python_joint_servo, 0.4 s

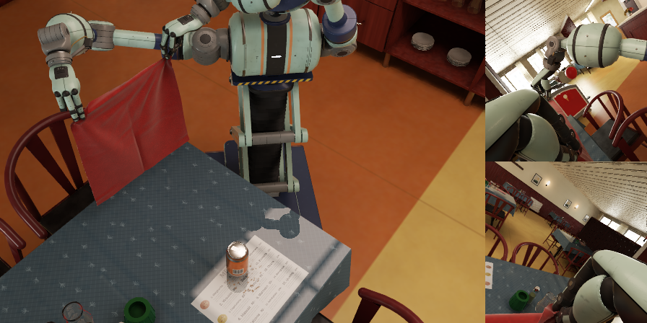R joints 65 100 -28 89 111 -69 -14, 436 -584 425, 37 7 -93, 91 16 37, 0, tips 15 39 125, 24 48 125, 7 50 126, -10 43 56. L joints 155 -15 -83 100 82 -47 90, 192 -345 421, 23 -36 -90, -47 77 -43, 0, tips 15 -39 126, 24 -49 125, 7 -51 126, -10 -43 56. Torso joints 294. Camera 1411 -251 1384, -63 7 -78, 10 99 1
right.servo_j([1.133, 1.745, -0.489, 1.558, 1.930, -1.212, -0.251])
right.gripper.move(0.000)
right.move_thumb(0.015, 0.039, 0.125)
right.move_index(0.024, 0.048, 0.125)
right.move_middle(0.007, 0.050, 0.126)
right.move_ring(-0.010, 0.043, 0.056)
left.servo_j([2.705, -0.262, -1.442, 1.741, 1.425, -0.813, 1.564])
left.gripper.move(0.000)
left.move_thumb(0.015, -0.039, 0.126)
left.move_index(0.024, -0.049, 0.125)
left.move_middle(0.007, -0.051, 0.126)
left.move_ring(-0.010, -0.043, 0.056)
torso.move(0.294)

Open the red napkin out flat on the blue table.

right.servo_j([1.131, 1.742, -0.487, 1.557, 1.927, -1.212, -0.251])
right.move_thumb(0.017, 0.057, 0.119)
right.move_index(0.021, 0.040, 0.121)
right.move_middle(0.006, 0.042, 0.121)
left.servo_j([2.704, -0.260, -1.442, 1.742, 1.425, -0.813, 1.563])
left.move_thumb(0.016, -0.055, 0.120)
left.move_index(0.022, -0.042, 0.122)
left.move_middle(0.006, -0.043, 0.123)
left.move_ring(-0.010, -0.042, 0.056)
